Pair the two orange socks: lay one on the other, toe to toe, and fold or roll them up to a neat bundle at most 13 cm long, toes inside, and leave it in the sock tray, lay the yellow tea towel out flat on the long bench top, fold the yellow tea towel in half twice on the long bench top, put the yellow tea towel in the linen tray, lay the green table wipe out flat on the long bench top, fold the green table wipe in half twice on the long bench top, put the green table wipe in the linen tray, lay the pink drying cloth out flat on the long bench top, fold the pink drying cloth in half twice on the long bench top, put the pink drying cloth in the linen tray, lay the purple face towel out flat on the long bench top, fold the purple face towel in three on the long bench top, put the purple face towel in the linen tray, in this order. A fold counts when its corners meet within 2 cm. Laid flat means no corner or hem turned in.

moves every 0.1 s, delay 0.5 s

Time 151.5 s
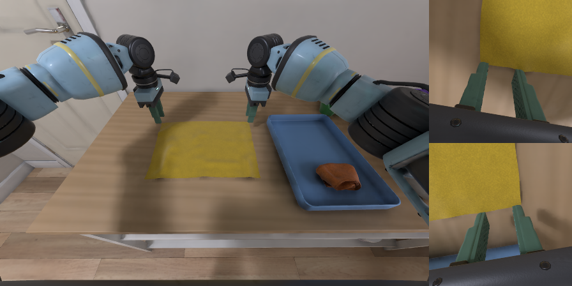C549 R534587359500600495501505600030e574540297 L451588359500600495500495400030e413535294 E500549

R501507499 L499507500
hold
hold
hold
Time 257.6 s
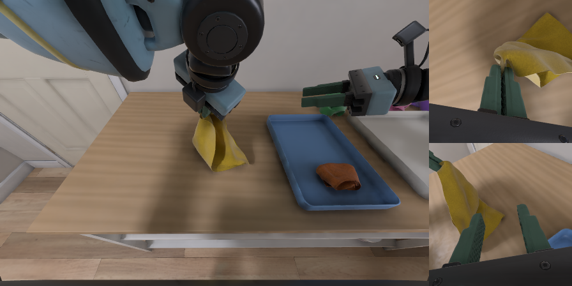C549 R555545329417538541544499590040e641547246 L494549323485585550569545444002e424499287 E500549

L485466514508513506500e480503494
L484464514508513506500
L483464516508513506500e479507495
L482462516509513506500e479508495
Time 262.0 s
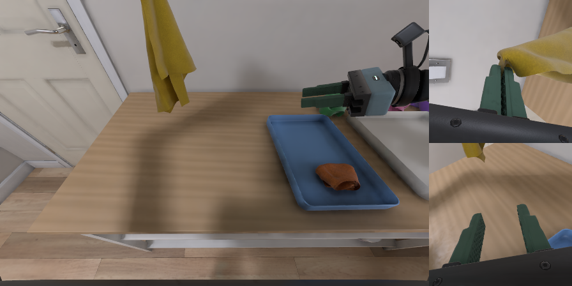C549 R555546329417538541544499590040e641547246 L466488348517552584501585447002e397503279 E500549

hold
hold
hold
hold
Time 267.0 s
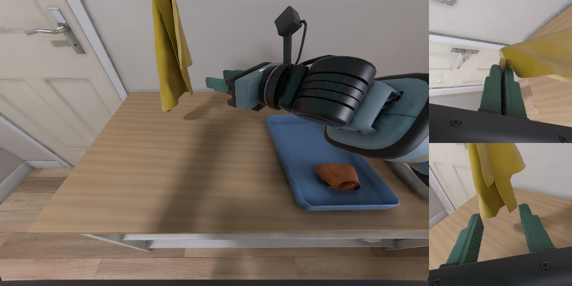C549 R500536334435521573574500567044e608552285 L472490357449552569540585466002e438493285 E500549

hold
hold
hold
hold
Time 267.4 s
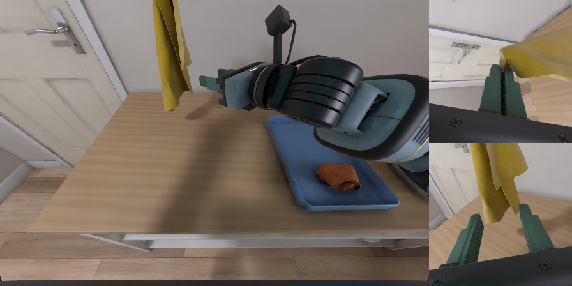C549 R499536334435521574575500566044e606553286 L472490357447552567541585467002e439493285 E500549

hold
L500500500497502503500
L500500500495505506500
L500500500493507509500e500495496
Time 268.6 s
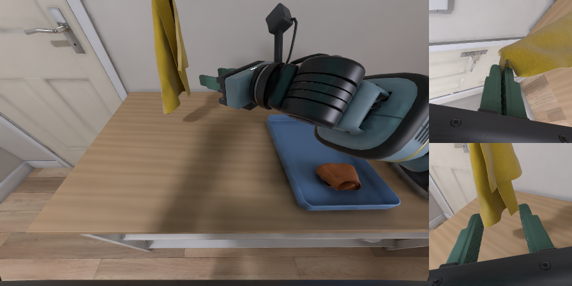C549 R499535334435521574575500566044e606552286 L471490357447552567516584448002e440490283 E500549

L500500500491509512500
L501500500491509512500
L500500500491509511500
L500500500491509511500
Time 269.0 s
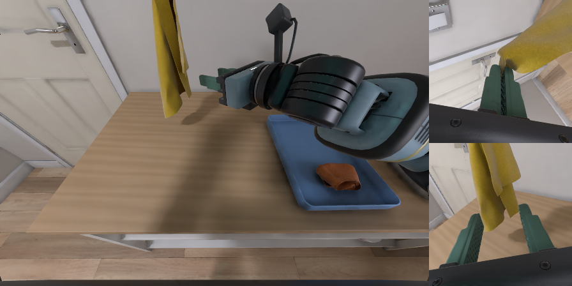C549 R499535334435521574575500566044e606552286 L471490357447552567491576435002e440490283 E500549

L500500500491509511500
L500499500493507509500
L500499500495505506500
hold
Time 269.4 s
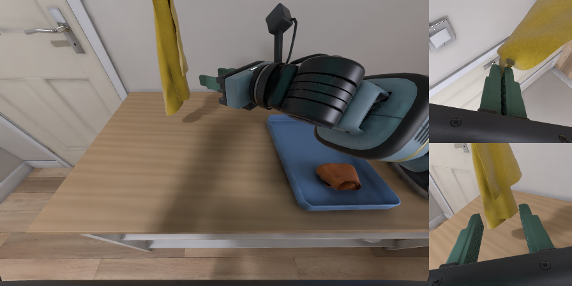C549 R499535334435521574575500566044e606552286 L472490357447552568472565429002e440489282 E500549

hold
hold
hold
hold
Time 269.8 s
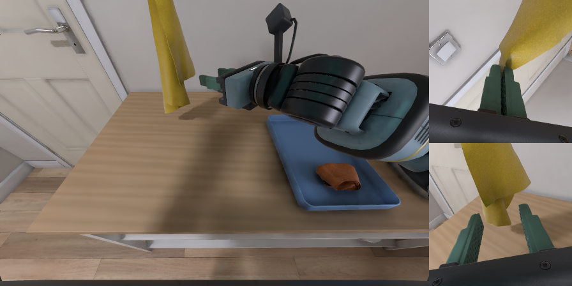C549 R499535334435521574575500566044e606552286 L471490357448552568457552426002e440488282 E500549

hold
hold
hold
hold
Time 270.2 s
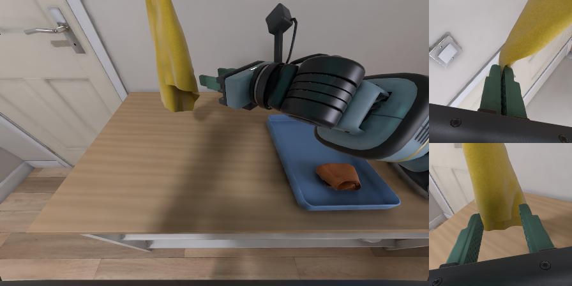C549 R499535334435521574575500566044e606552286 L471490357448552568456551426002e440488282 E500549

hold
hold
hold
hold
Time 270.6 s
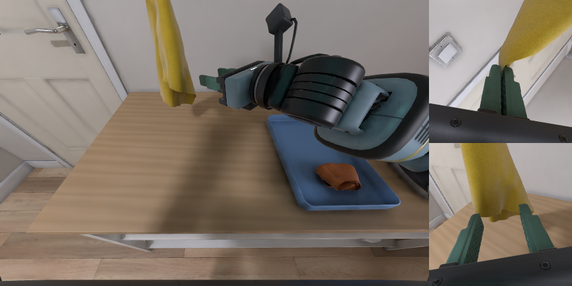C549 R499535334435521574575500566044e606552286 L471490357448552568456552426002e440488282 E500549

hold
hold
hold
hold
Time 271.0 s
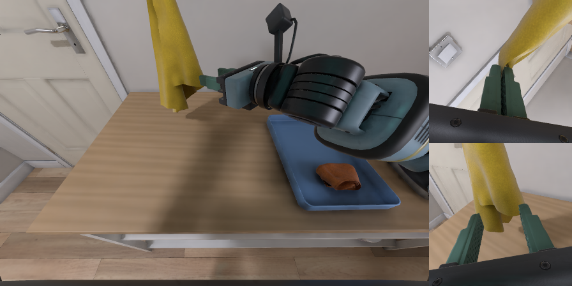C549 R499535334435521574575500566044e606552286 L471490357448552568456552426002e440488282 E500549

hold
hold
hold
hold
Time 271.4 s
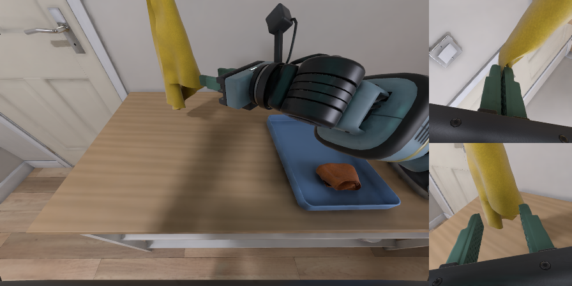C549 R499535334435521574575500566044e606552286 L471490357448552568456552426002e440488282 E500549

hold
hold
hold
hold
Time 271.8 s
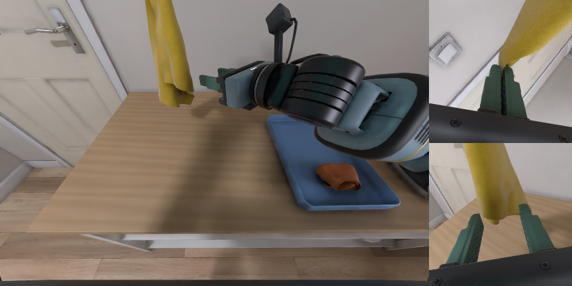C549 R499535334435521574575500566044e606552286 L471490357448552568456552426002e440488282 E500549

hold
hold
hold
hold
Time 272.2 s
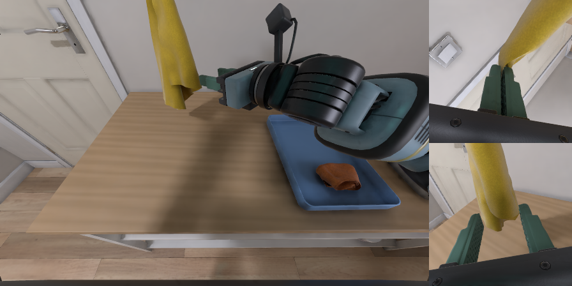C549 R499535334435521574575500566044e606552286 L471490357448552568456552426002e440488282 E500549

hold
hold
hold
hold
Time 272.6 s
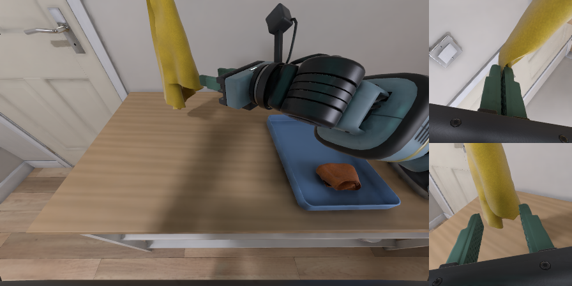C549 R499535334435521574575500566044e606552286 L471490357448552568456552426002e440488282 E500549

hold
hold
hold
hold
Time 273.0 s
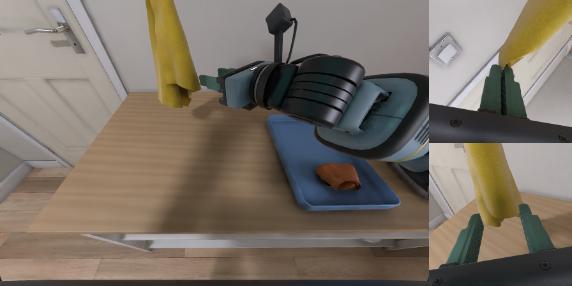C549 R499535334435521574575500566044e606552286 L471490357448552568456552426002e440488282 E500549

hold
hold
hold
hold
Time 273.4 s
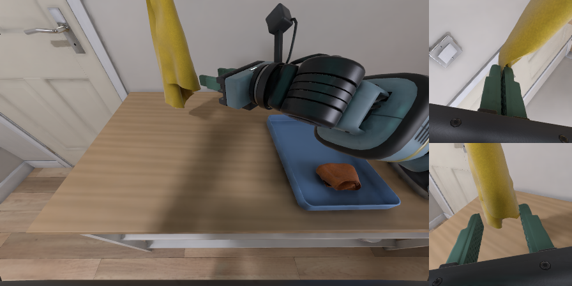C549 R499535334435521574575500566044e606552286 L471490357448552568456552426002e440488282 E500549

hold
hold
hold
hold
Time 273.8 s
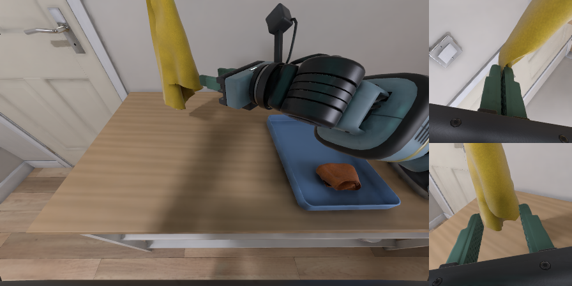C549 R499535334435521574575500566044e606552286 L471490357448552568456552426002e440488282 E500549

hold
hold
hold
hold
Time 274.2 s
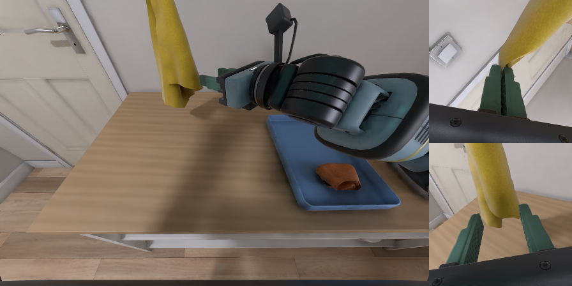C549 R499535334435521574575500566044e606552286 L471490357448552568456552426002e440488282 E500549

hold
hold
hold
hold
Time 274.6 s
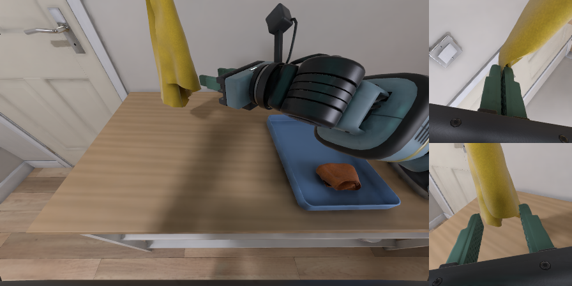C549 R499535334435521574575500566044e606552286 L471490357448552568456552426002e440488282 E500549

hold
hold
hold
hold
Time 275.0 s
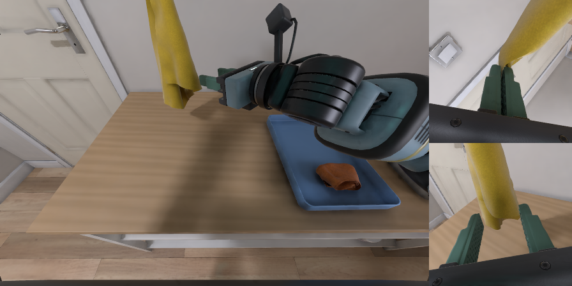C549 R499535334435521574575500566044e606552286 L471490357448552568456552426002e440488282 E500549

hold
hold
hold
hold
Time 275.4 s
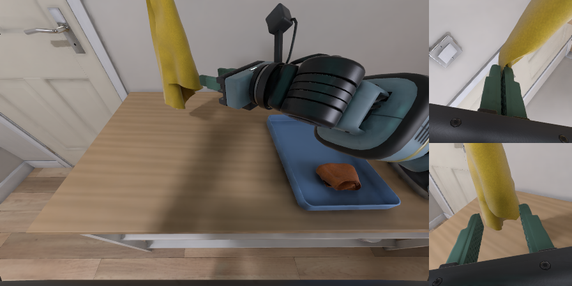C549 R499535334435521574575500566044e606552286 L471490357448552568456552426002e440488282 E500549

hold
hold
hold
hold
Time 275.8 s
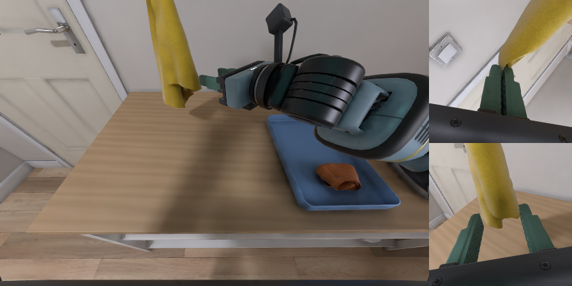C549 R499535334435521574575500566044e606552286 L471490357448552568456552426002e440488282 E500549

hold
hold
hold
hold
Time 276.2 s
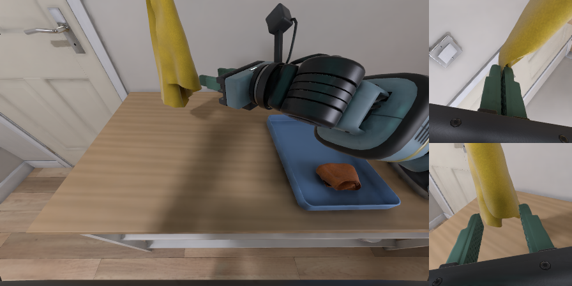C549 R499535334435521574575500566044e606552286 L471490357448552568456552426002e440488282 E500549

hold
hold
hold
hold
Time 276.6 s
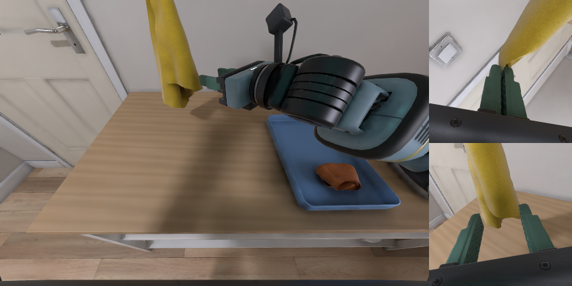C549 R499535334435521574575500566044e606552286 L471490357448552568456552426002e440488282 E500549

hold
hold
hold
hold
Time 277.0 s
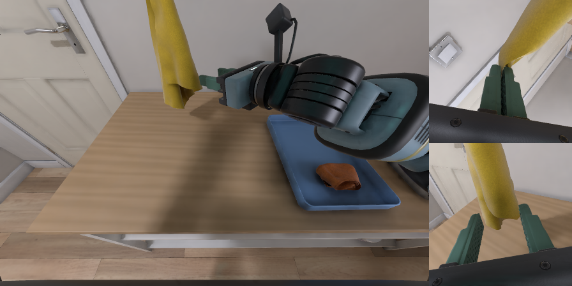C549 R499535334435521574575500566044e606552286 L471490357448552568456552426002e440488282 E500549

hold
hold
hold
hold
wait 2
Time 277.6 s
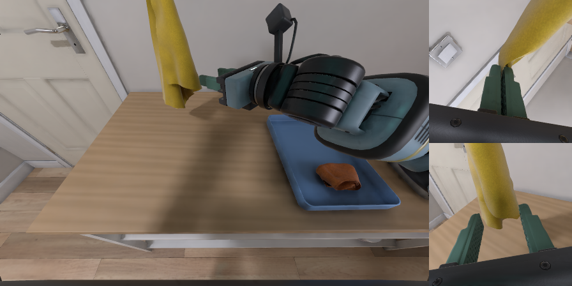C549 R499535334435521574575500566044e606552286 L471490357448552568456552426002e440488282 E500549

hold
L500500500502498498500
L500500500505495494500
L500500500507493491500
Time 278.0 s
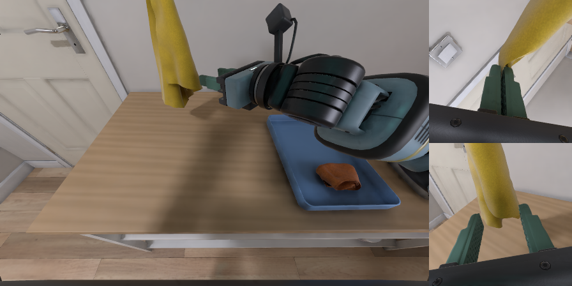C549 R499535334435521574575500566044e606552286 L471490357448552568456552426002e440488282 E500549

L500500500509492489500
L500500500509491488500e499499500
L500500499509490488500
L500500499509490488500
L500501500509491488500
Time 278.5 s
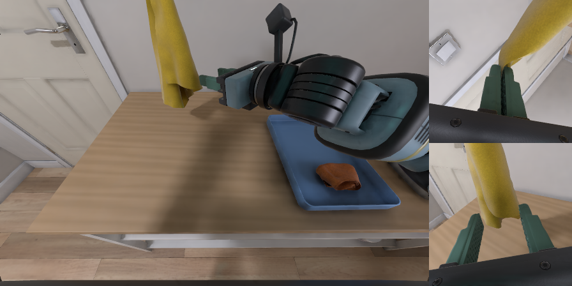C549 R499535334435521574575500566044e606552286 L471490357448552568463557427002e440489282 E500549

L500500501510491488500
L499500501510490488500
L499500500509490488500
L500500500509491488500
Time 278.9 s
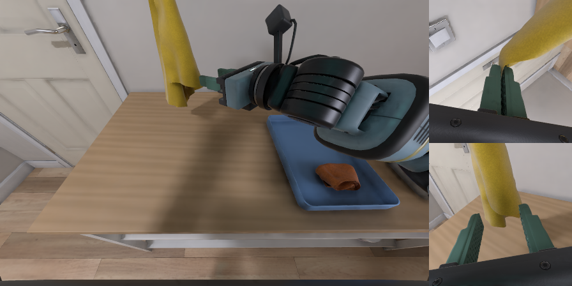C549 R499536334435521574575500566044e606553286 L472490357447552567484572432002e440489282 E500549

L501500500510491488500
L500500500509491489500
L500500500509491489500
L500500500509491488500
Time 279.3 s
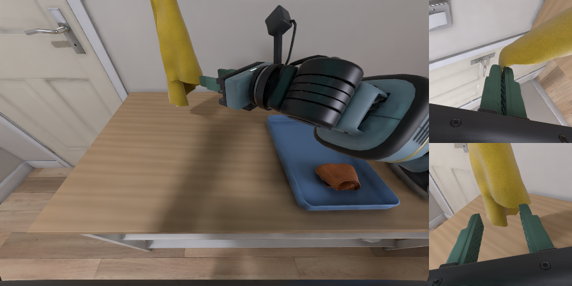C549 R499536334435521574575500566044e606553286 L471490357447552567510582444002e439491283 E500549

L500500499509491488500
L500500500510490488500
L500500500510490488500e501500500
L500500500509491488500
